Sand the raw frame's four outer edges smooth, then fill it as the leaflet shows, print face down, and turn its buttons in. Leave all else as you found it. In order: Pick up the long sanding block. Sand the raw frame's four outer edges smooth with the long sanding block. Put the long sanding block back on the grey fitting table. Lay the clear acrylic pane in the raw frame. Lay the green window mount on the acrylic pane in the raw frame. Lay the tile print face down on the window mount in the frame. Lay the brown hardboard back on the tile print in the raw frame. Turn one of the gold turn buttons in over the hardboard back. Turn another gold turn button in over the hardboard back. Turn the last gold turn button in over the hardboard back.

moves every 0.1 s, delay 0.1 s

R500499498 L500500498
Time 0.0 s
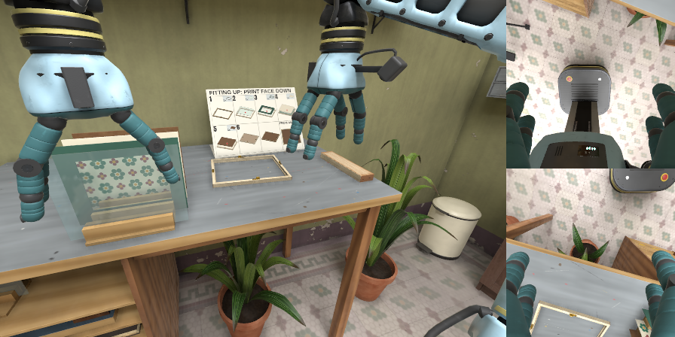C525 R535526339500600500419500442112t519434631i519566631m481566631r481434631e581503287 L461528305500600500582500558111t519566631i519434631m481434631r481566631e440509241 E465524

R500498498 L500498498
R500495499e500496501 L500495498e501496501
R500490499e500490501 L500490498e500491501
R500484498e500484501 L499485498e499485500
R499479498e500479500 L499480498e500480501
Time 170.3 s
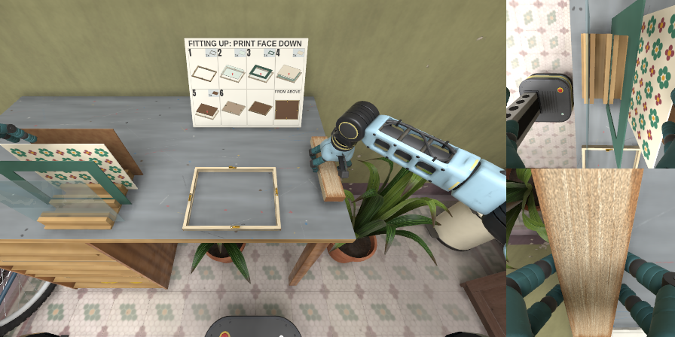C552 R559628357499597525400499500047t518468631i519532631m481532631r481468631e607570282 L379581315500600499500501600111t519579623i519420623m481421623r481579623e376546241 E500551

hold
hold
hold
hold
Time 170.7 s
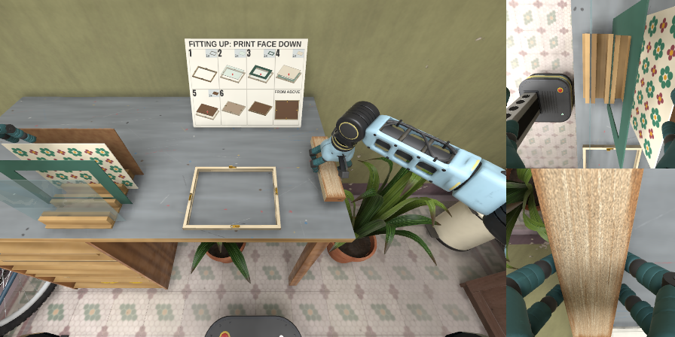C552 R559627358499597526400499500047t518468631i519532631m481532631r481468631e607570283 L379580315500600500500500600111t519579623i519420623m481421623r481579623e376547242 E500551

R501505500499500500500
R501512501
R500519501
R501521500499500500500
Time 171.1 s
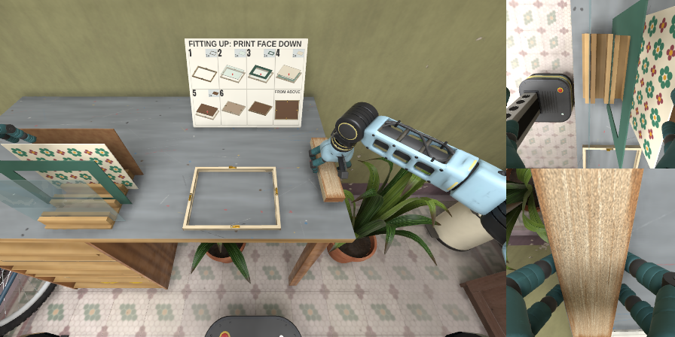C552 R559629358499597525400499500047t518468631i519532631m481532631r481468631e607571284 L379580315500600500500500600111t519579623i519420623m481421623r481579623e376547242 E500551

R501517499
R501511498t501517496i501474493m501473492r501527492
R501505498t500506499i500491498m500490498r500509498
Rt500499500i500501500m500501500r500499500
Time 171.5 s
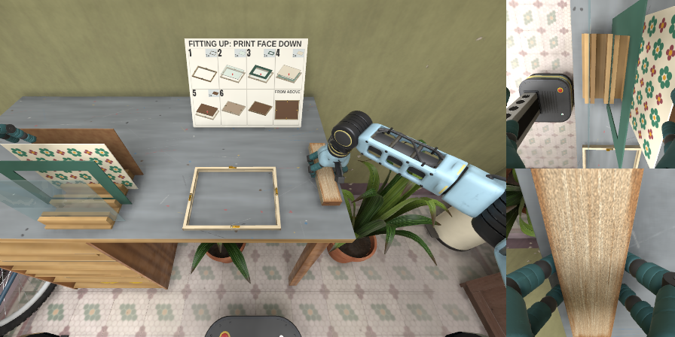C552 R559635358499597524400499500047t518468630i519532631m481532631r481468631e605573284 L379580315500600500500500600111t519579623i519420623m481421623r481579623e376547241 E500551

R501504499t500497500i500503500m500503500r500497500
Rt500495500i500505500m500504500r500495500
Rt501483500i500516500m500515500r500484500
Rt501481500i500519500r500486500
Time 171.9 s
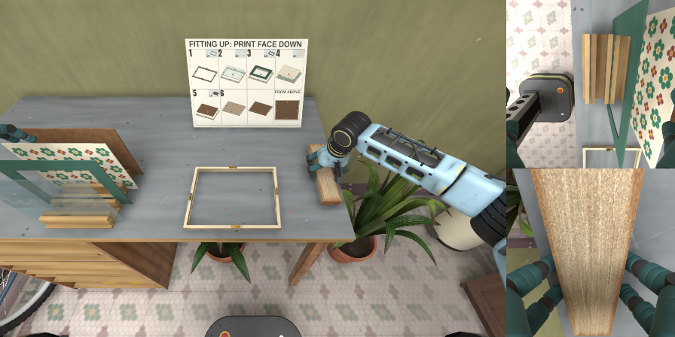C552 R559635359499597524400499500052t517466630i519534630m481535631r481465631e605573284 L379580315500600500500500600111t519579623i519420623m481421623r481579623e376547242 E500551

Rt501481500i500519500m500510500r500491500
Rt501488500i500514500m500503500
Rt500501500
R500501499t500506500
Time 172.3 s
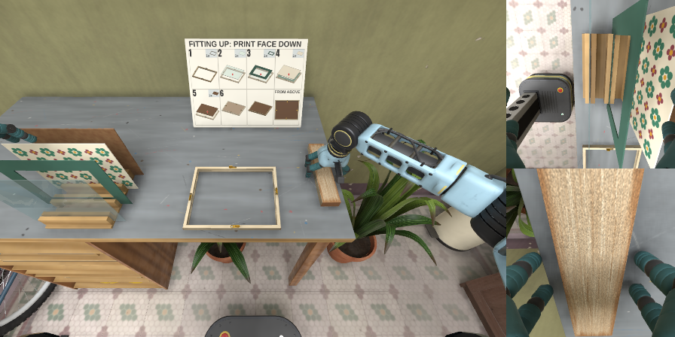C552 R559635359499597524400499500089t519445630i519550631m481548631r481453631e605573284 L379580315500600500500500600111t519579623i519420623m481421623r481579623e376547242 E500551

R500496499
R500488498t500503501i500501500m500498500r500501500
R501476498t500506501i500489501m500492500r500508500
R502468495t500509501i500482501m500486500r500513500
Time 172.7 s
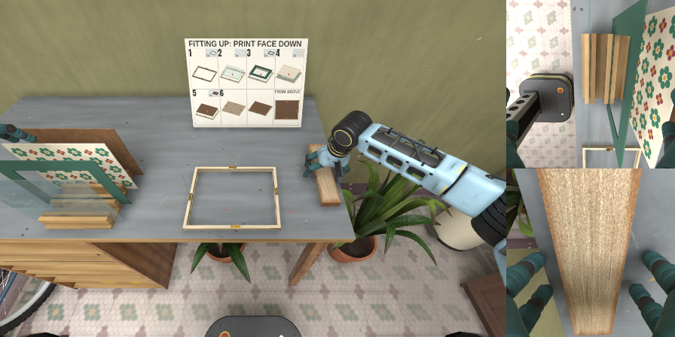C552 R559634358499597524400499500090t519451631i519556631m481548631r481453631e605573284 L379580315500600500500500600111t519579623i519420623m481421623r481579623e376547242 E500551

R504470485498500499500t500500499i500494500m500502500r500498500
R506478473496500500500t500497500m500507500r500493500
R510490458493500500500
R512498447491500500500t500498500
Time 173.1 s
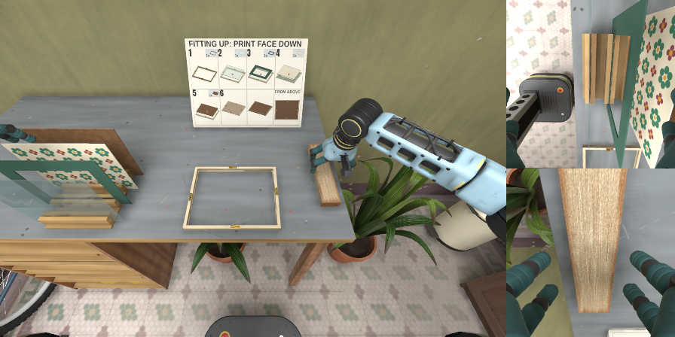C552 R560625354500597523400500500076t519454631i519546631m481544631r481456631e609570282 L379580315500600500500500600111t519579623i519420623m481421623r481579623e376547242 E500551

R514502441490500500500
R513504439489500500500
R513504439489500500500
R513504440489500500500
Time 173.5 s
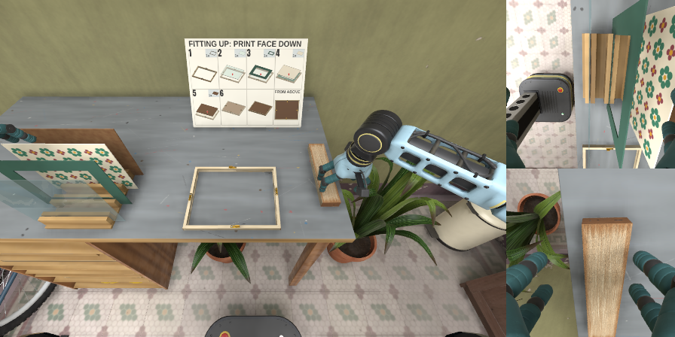C552 R564624335500599513400500500080t519452631i519548631m481548631r481452631e617568273 L379580315500600500500500600111t519579623i519420623m481421623r481579623e376547242 E500551

R511504449490500500500
R509503461492500500500
R505502477
hold
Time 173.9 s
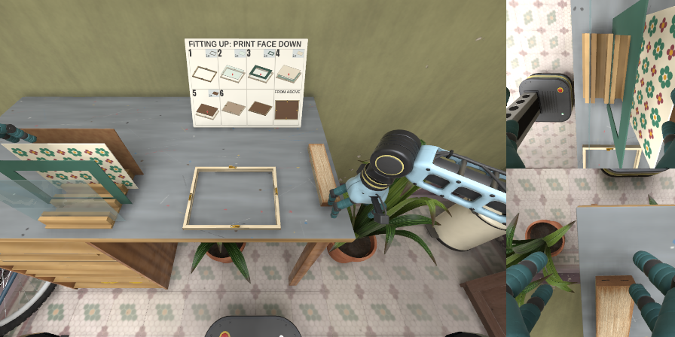C552 R568626317500600503400500500080t519452631i519548631m481548631r481452631e623565264 L379580315500600500500500600111t519579623i519420623m481421623r481579623e376547242 E500551

hold
hold
hold
E502500
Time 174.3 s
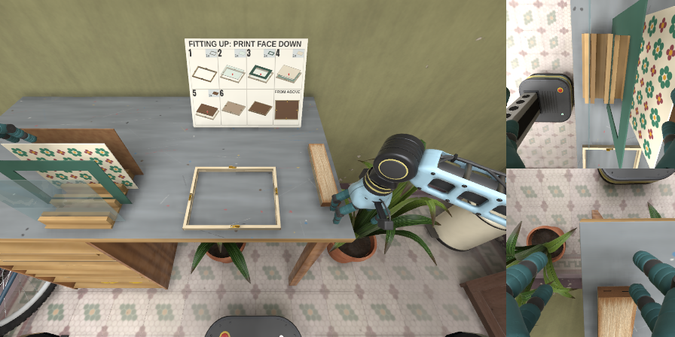C552 R568626315500600500400500500080t519452631i519548631m481548631r481452631e624564262 L379580315500600500500500600111t519579623i519420623m481421623r481579623e376547242 E500551

E517497
E539493
E556489
E554489
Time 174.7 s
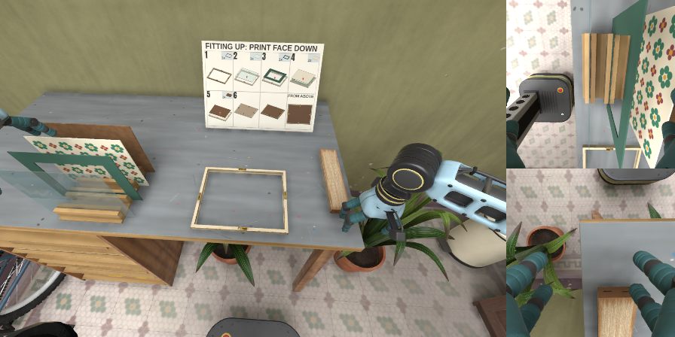C551 R576626308500600500400500509080t519452631i519548631m481548631r481452631e626565251 L387581326500600500509500600111t519579623i519420623m481421623r481579623e378547253 E505551

hold
hold
hold
hold
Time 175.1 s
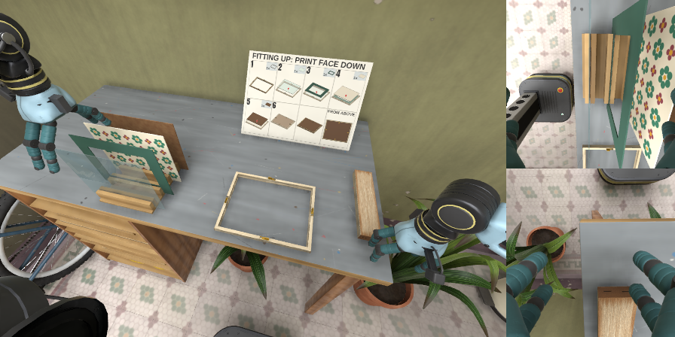C549 R587627296500600500403500524080t519452631i519548631m481548631r481452631e628565231 L403581342500600500524500597111t519579623i519420623m481421623r481579623e383547272 E514549

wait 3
Li500501500
Lt500497502i500503502m500503502r500497502
Lt500493505i500508505m500508505r500493505
Lt500489507i500511507m500511507r500489507
Lt500490506i500510506m500511506r500489506
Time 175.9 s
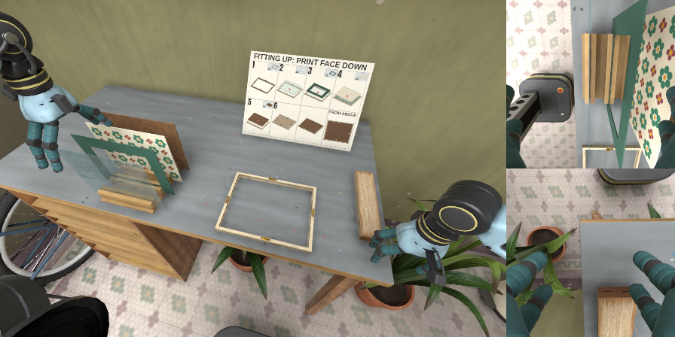C549 R587627295500600500403500525080t519452631i519548631m481548631r481452631e628565231 L404581343500600500524500597111t519574626i519425626m481425626r481575626e383547272 E514549

Li500507504m500507504r500493504
hold
hold
hold
Lt500490500i500510500m500510500r500489500
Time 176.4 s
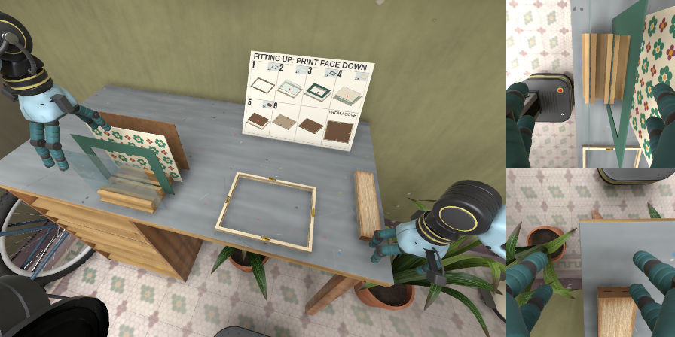C549 R587627295500600500403500525080t519452631i519548631m481548631r481452631e628565231 L404581343500600500524500597111t519566631i519434631m481434631r481567631e383547272 E514549

L500500498t500488500i500512500m500512500r500487500
L499501498t500489500i500512500m500512500r500488500
Lt500489500i500511500m500511500r500488500
Lt500488500i500511500m500511500r500488500
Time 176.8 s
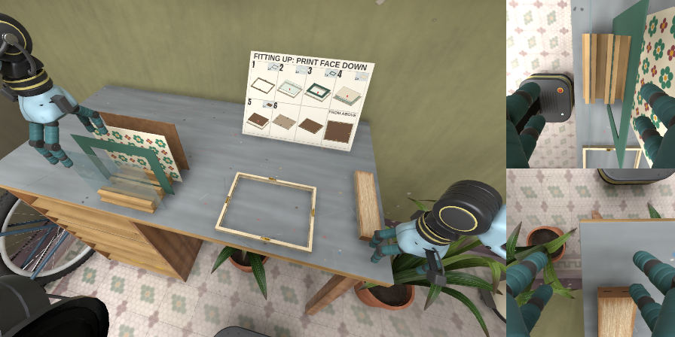C549 R587627295500600500403500525080t519452631i519548631m481548631r481452631e628565231 L403581343500600500524500597091t519553631i519446631m481446631r481554631e383548272 E514549

Lt500489500i500511500m500511500r500488500
Lt500489500i500511500m500511500r500488500
Lt500489500i500511500m500511500r500488500
Lt500488500i500511500m500511500r500488500
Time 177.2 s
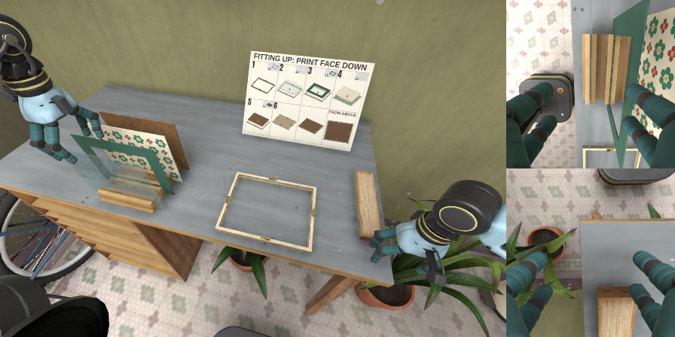C549 R587627295500600500403500525080t519452631i519548631m481548631r481452631e628565231 L403582343500600500524500597064t519539631i519459631m481459631r481540631e383548272 E514549

Lt500488500i500512500m500512500r500488500
Lt500493500i500512500m500512500r500489500
Lt500494500i500505500m500505500r500495500
Li500506500m500506500r500495500
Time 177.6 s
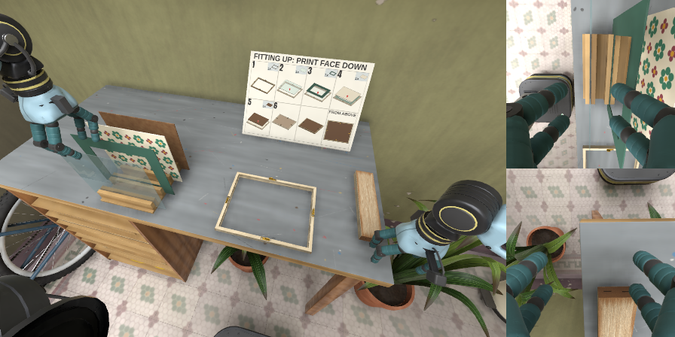C549 R587627295500600500403500525080t519452631i519548631m481548631r481452631e628565231 L403582343500600500524500597038t519526631i519472632m481472632r481526631e383548272 E514549

Lt500497499i500505499m500505499r500496499
L500505499t500499500i500504500m500504500r500498500
L500518499501501499500i500502500m500502500
L500526498
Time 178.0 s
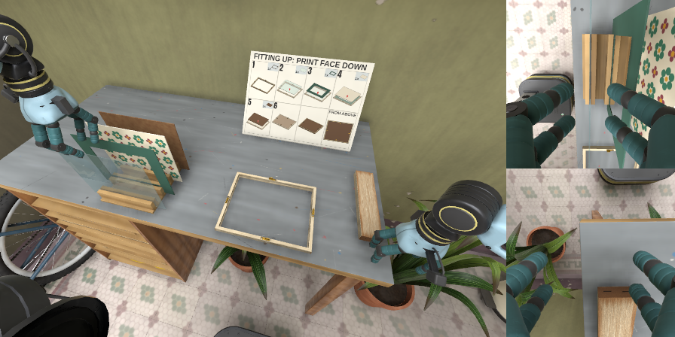C549 R587627295500600500403500525080t519452631i519548631m481548631r481452631e628565231 L403583343500600500524500597030t519523631i519477631m481477631r481523631e383548272 E514549

L500527498
L500520498t500489500i500511500m500511500r500489500
L501512499t500487500i500512500m500512500r500488500
Lt500497499i500504499m500504499r500496499
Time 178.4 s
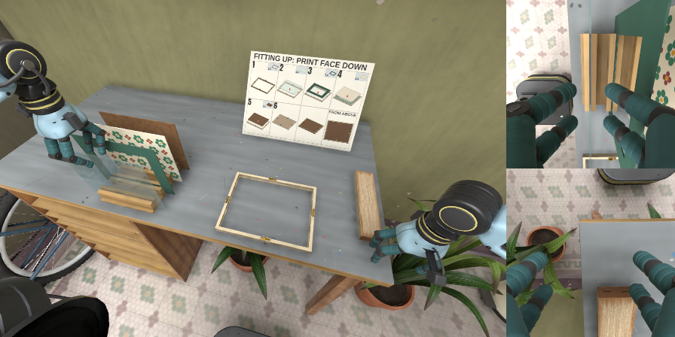C549 R587627295500600500403500525080t519452631i519548631m481548631r481452631e628565231 L403591342500600500525500597019t519518632i519482632m481482632r481519631e382550270 E514549

Lt500490496i500515494m500515494r500485494
Lt500497499i500504499m500504499r500496499
Lt500491497i500512496m500512496r500489496
Lt500499502i500495502m500500502r500505502
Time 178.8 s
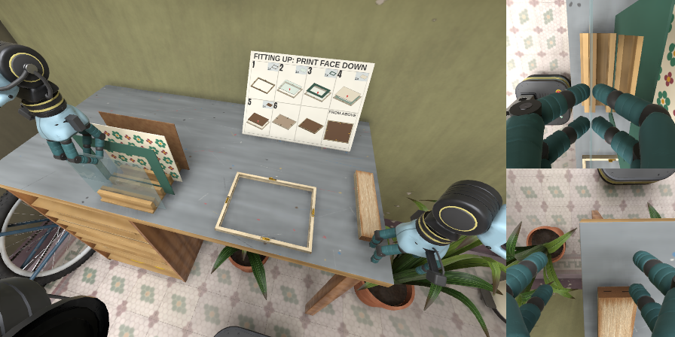C549 R587627295500600500403500525080t519452631i519548631m481548631r481452631e628565231 L403592343501600501525499597001t519509629i519492629m481492629r481509629e382550270 E514549

Lt500503502i500497502m500496502r500504502
L500494499t500496498i500509496m500508496r500491496
L500487499t500485492i500524487m500523487r500476488
L500476499t500480488i500530480m500530480r500470481
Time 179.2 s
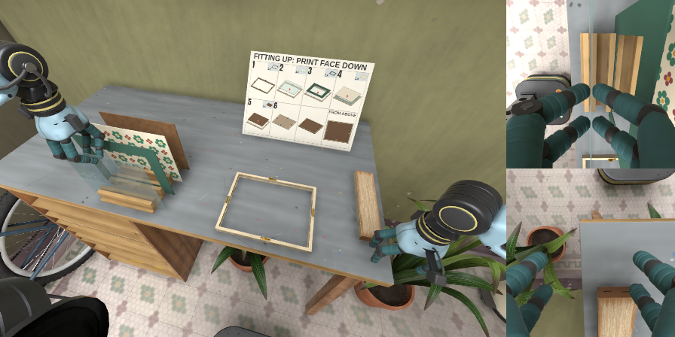C549 R587627295500600500403500525080t519452631i519548631m481548631r481452631e628565231 L403591343501600500525499597000t519508630i519494629m481494629r481508629e382550270 E514549

L502468498i500527482m500527482r500472482
L511468496500499500500t500482490
L523474494501499500500
L539485491501498500500
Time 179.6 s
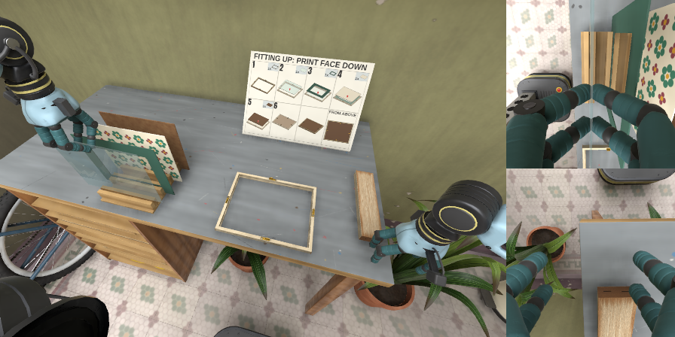C549 R587627295500600500403500525080t519452631i519548631m481548631r481452631e628565231 L405582342501600501525499597000t519506629i519495629m481495629r481507629e382548271 E514549

L552494489502497500500
L560499487502496499500
L563501486502496499500
L564502485502496499500
